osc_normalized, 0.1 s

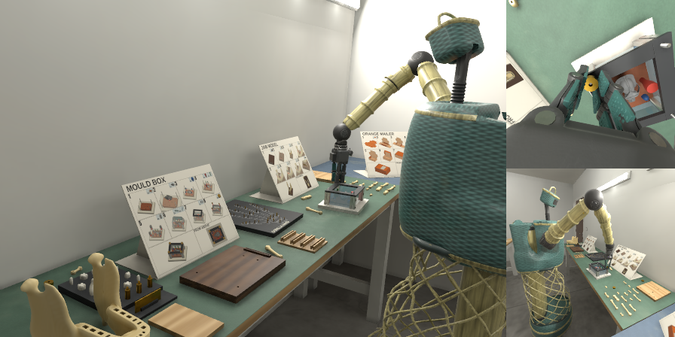R 633 -291 969, 0 0 -100, -86 51 0, 20. Base. Camera -396 1608 1487, 62 -75 -22, -76 -65 4

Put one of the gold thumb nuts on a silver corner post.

[0.000, 0.000, 0.000, 0.000, 0.000, 0.000, 0.40, 0.000, 0.000, 0.000]
